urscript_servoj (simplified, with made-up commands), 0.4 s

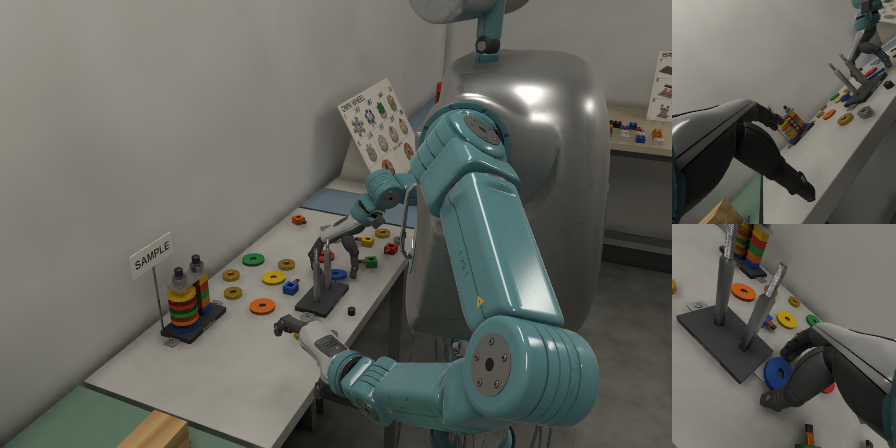R joints 0 31 -34 125 7 -68 43, 350 -139 19, -5 16 -99, 99 11 -3, 66, tips 15 7 125, 21 89 126, 4 87 126. L joints -52 60 -6 125 53 24 -22, 274 250 82, 55 -33 -77, -66 40 -64, 96, tips 15 12 123, 21 -106 124, 4 -106 125. Torso joints 353. Base. Camera -36 970 710, 30 -85 -44, -94 -33 0
right: servoj([0.0021, 0.5486, -0.5947, 2.1852, 0.1189, -1.1941, 0.7512])
right: rq_move(79)
right: set_thumb([0.015, 0.007, 0.125])
right: set_index([0.021, 0.089, 0.126])
right: set_middle([0.004, 0.087, 0.126])
left: servoj([-0.9163, 1.0489, -0.1101, 2.1835, 0.9192, 0.4205, -0.3758])
left: rq_move(0)
left: set_thumb([0.015, 0.012, 0.123])
left: set_index([0.021, -0.106, 0.124])
left: set_middle([0.004, -0.106, 0.125])
set_torso([0.353])
set_base([0.000, 0.000, 0.0000])

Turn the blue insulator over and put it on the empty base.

right: servoj([-0.0044, 0.5506, -0.5956, 2.1837, 0.1103, -1.1758, 0.7509])
right: rq_move(103)
right: set_thumb([0.015, 0.012, 0.125])
right: set_index([0.021, 0.085, 0.126])
right: set_middle([0.004, 0.081, 0.126])
